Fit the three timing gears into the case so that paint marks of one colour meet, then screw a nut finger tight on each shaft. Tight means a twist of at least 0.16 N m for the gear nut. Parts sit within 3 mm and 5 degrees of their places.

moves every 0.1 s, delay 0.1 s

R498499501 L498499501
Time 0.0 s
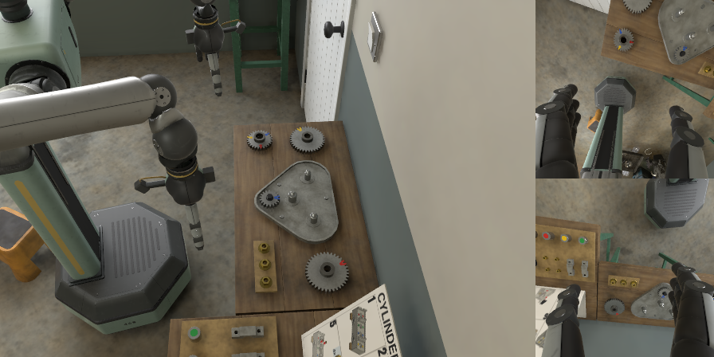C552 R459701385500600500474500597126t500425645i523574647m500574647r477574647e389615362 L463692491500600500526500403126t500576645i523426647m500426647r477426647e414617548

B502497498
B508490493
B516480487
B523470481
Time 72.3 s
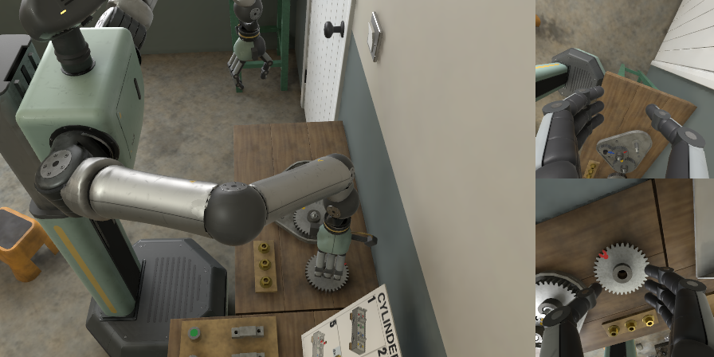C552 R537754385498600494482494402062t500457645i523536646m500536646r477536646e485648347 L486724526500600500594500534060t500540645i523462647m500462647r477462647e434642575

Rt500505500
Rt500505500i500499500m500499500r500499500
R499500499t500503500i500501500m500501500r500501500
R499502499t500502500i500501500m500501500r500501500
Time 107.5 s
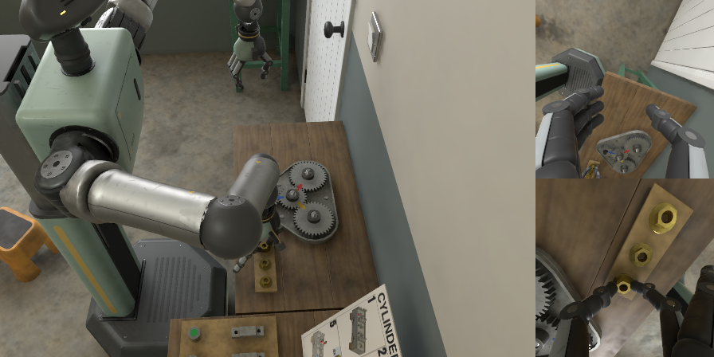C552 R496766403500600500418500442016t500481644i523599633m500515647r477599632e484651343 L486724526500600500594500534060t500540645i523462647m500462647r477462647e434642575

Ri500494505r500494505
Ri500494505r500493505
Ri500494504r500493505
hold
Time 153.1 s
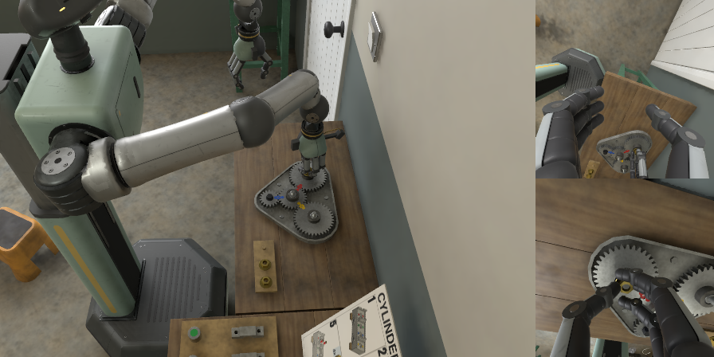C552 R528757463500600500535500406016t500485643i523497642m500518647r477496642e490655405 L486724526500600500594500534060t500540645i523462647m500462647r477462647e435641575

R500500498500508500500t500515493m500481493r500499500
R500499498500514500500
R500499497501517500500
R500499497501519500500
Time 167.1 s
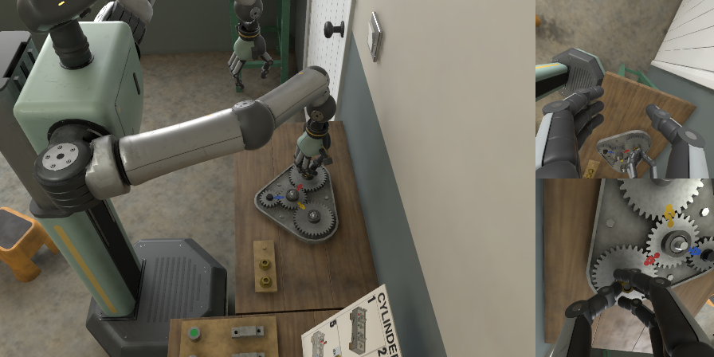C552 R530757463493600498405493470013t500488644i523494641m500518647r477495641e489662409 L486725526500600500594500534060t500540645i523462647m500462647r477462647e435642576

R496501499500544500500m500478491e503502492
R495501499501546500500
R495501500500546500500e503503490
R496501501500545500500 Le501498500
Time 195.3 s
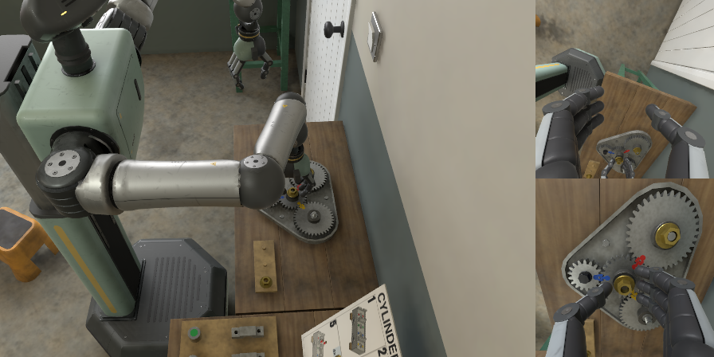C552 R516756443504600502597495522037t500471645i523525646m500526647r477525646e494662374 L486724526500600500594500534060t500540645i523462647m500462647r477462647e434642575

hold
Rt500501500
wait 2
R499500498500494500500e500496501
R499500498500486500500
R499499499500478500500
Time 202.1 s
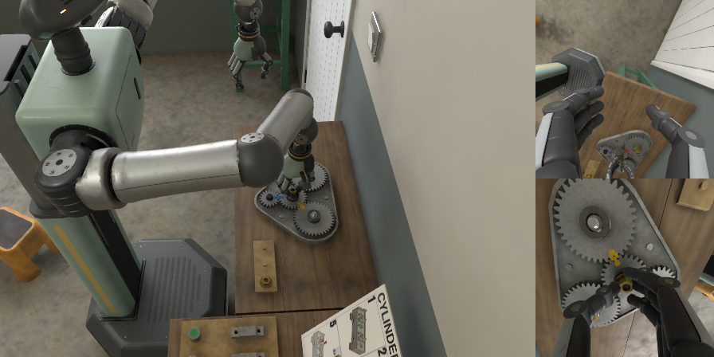C552 R517756443494600499401494489015t500485644i523508645m500518647r477510645e494656380 L486724526500600500594500534060t500540645i523462647m500462647r477462647e434641575

R498500500500550500500e501509491
R498500500501551500500m500493498e500504491
R498500501501551499500m500492498
R499500501500552499500e500503494
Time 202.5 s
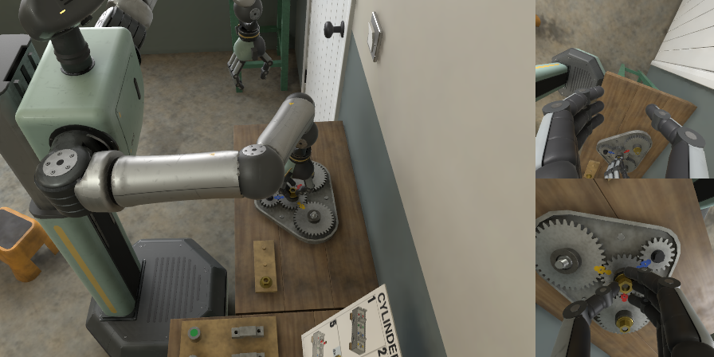C552 R517756442495600504421494561016t500484645i523508646m500517647r477511646e494659375 L486724526500600500594500534060t500540645i523462647m500462647r477462647e434642575

R498500500500551500500e500500496
R498500500500551500500t500506498m500492497
R498500500501551500500e500502497
R498500500501551500500
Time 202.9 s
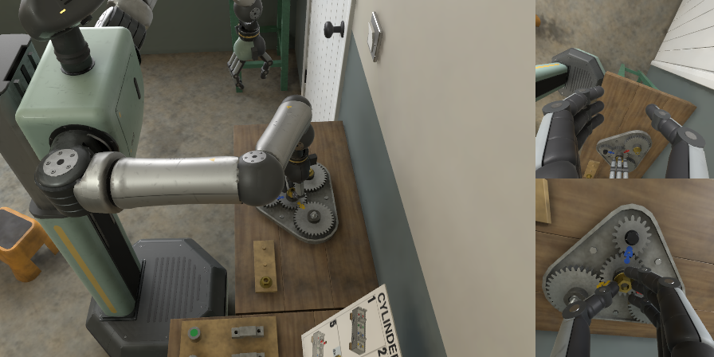C552 R517756442499600506487494599016t500483645i523508646m500517647r477511646e494659373 L486724526500600500594500534060t500540645i523462647m500462647r477462647e434641575

R498500501500550500500e500500501
R498500501500551500500e500498503
R498500501500551500500t500507497e500497505
R498500501501550500500e500498506
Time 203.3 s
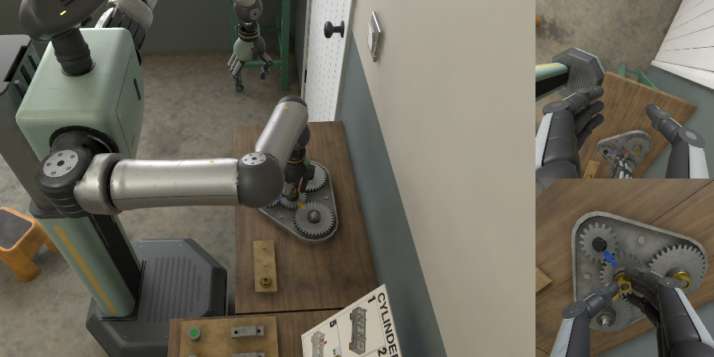C552 R517756442504600504559494580016t500483645i523508646m500517647r477511646e494659374 L486724526500600500594500534060t500540645i523462647m500462647r477462647e434642575

R498500501501546499500i500500499r500499499
R499500502500539499500t500508497i500499499m500491497
R499500502500530500500t500510497i500498499m500490497r500498499
R499500501501520500500t500512496i500497499m500489496r500498499
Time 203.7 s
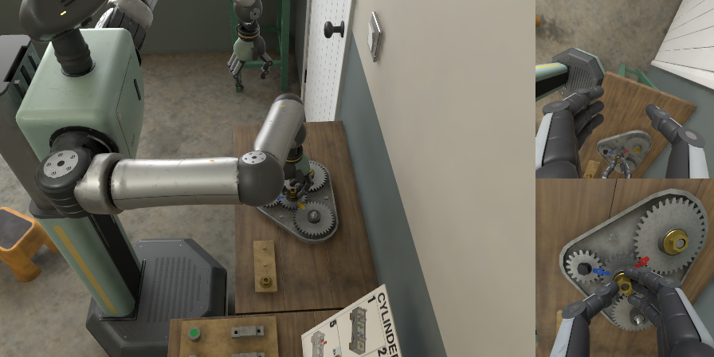C552 R516757442506600501596494528016t500483644i523508645m500517647r477510645e494661375 L486724526500600500594500534060t500540645i523462647m500462647r477462647e434642575

R500500501501510500500t500513495m500488495r500497499
R500500501
Rt500511496m500488496r500499500
Rt500510496i500501500
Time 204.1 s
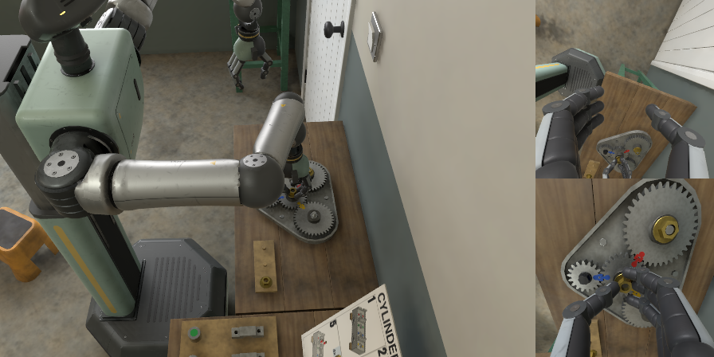C552 R516757442506600501599494515016t500484644i523506644m500517647r477507644e494662375 L486724526500600500594500534060t500540645i523462647m500462647r477462647e434642575

Rt500507497m500491497r500501500
Rt500502499i500501500m500497499
Rt500499500m500501500
hold
Rt500499500i500501500m500502500r500501500
Ri500502500m500502500r500502500
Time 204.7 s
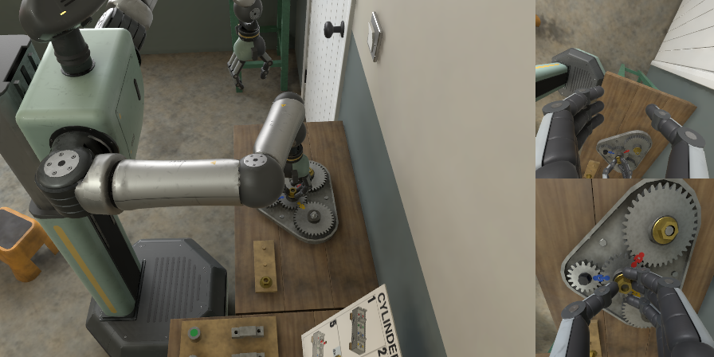C552 R516757443506600501599494515019t500482645i523506644m500518647r477508644e494662375 L486724526500600500594500534060t500540645i523462647m500462647r477462647e434642575

Rt500498500i500504500m500504500r500504500
Rt500493500i500510501m500506500r500510501
Rt500488500i500516502m500508500r500514502
Rt500487500i500514502m500505499r500513502
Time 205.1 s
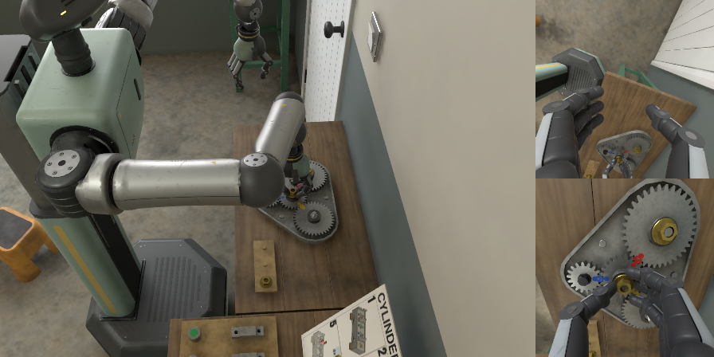C552 R516757443506600501599494515029t500477645i523515645m500524647r477516645e494662375 L486724526500600500594500534060t500540645i523462647m500462647r477462647e434642575

Rt500493500i500510501
Rt500499500i500505501r500505501
Rt500502500
hold
Rt500502500i500501500
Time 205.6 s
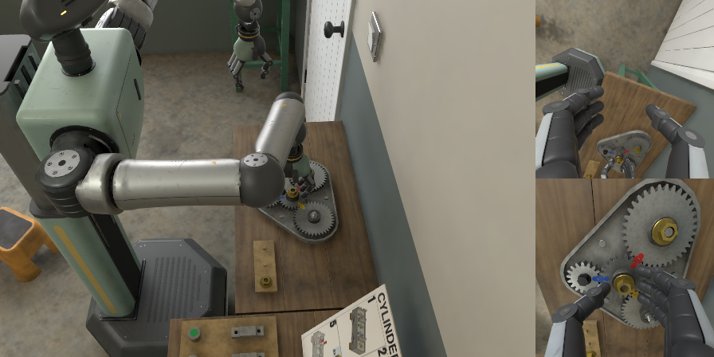C552 R516757443506600501599494515037t500472645i523525647m500526646r477525647e494662375 L486724526500600500594500534060t500540645i523462647m500462647r477462647e434642575

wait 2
R499499499500494500500
R499499499500487500500e500494502
R499499499500479500500
R499499499500471500500
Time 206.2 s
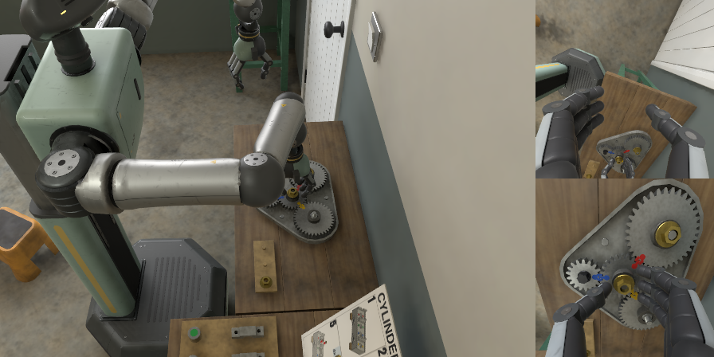C552 R516757443506600502596494528036t500472645i523526647m500526646r477525647e494660375 L486724526500600500594500534060t500540645i523462647m500462647r477462647e434641575

R499500498500462500500
R500499498501456500500e498490499
R500499498500451500500
R499498499500448500500
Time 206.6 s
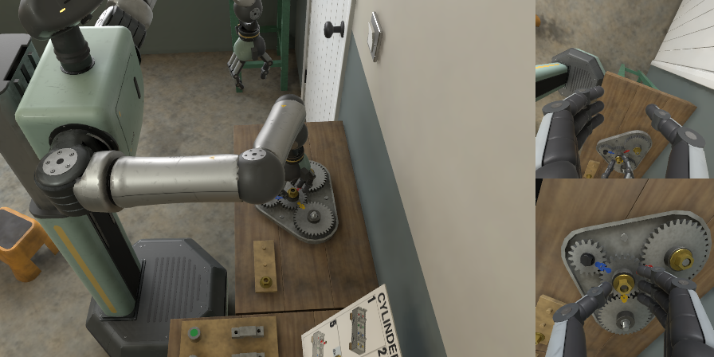C552 R517757442504600505563494577036t500472645i523526647m500526646r477525647e493656375 L486725526500600500594500534060t500540645i523462647m500462647r477462647e434642575

R499498500501448500500e499487505
R499500499501448500500
R500499499500448500500
R500500499500448500500e497488513
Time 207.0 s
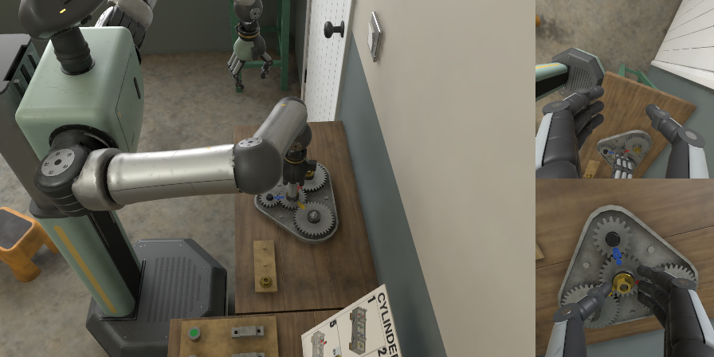C552 R517757442499600506489494599036t500472645i523526647m500526646r477526647e493650377 L486724526500600500594500534060t500540645i523462647m500462647r477462647e434641575

R500499500500448500500
R499499500500448500500
R499499499500448500500e496486517
R499499499501448500500
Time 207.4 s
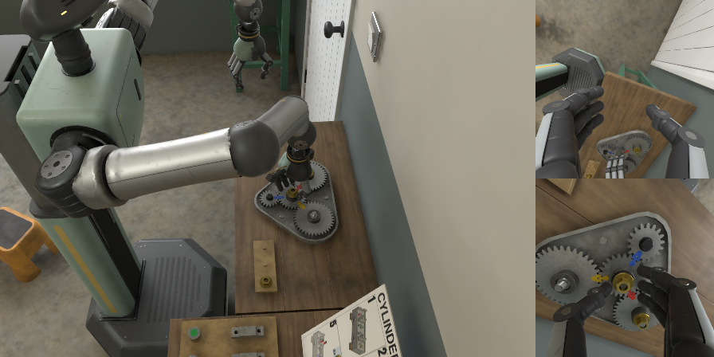C552 R517757443495600504422494562036t500472645i523526647m500526646r477526647e491644383 L486724526500600500594500534060t500540645i523462647m500462647r477462647e434642575

R499499500501447500500e497492515
R499499500500447500500e499500512
R499499499500448499500
R499499499500448500500e499500509
